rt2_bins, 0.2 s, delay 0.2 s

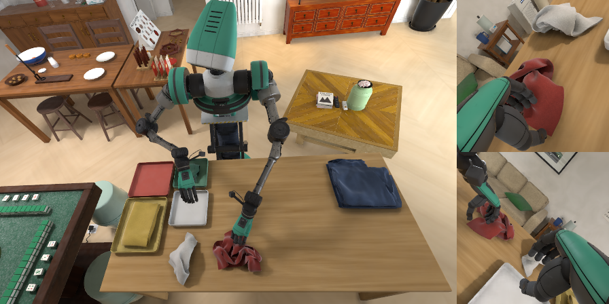R 527 -139 154, 33 9 -94, 91 24 34, 40, tips 15 19 124, 21 75 125, 4 74 125, -12 75 122, -28 77 109. L 670 67 33, 2 -2 -100, -84 54 -3, 46, tips 15 -16 124, 21 -77 126, 4 -78 125, -13 -77 122, -28 -80 109. Base. Camera 1008 118 1108, -61 -8 -79, -1 100 -9

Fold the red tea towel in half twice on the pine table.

0 128 128 128 128 128 128 148 128 128 128 128 128 128 128 128 128 128 128 128 128 128 128 129 128 122 130 128 128 133 128 128 128 128 128 128 128 128 128 128 128 128 128 128 128 128 128 128
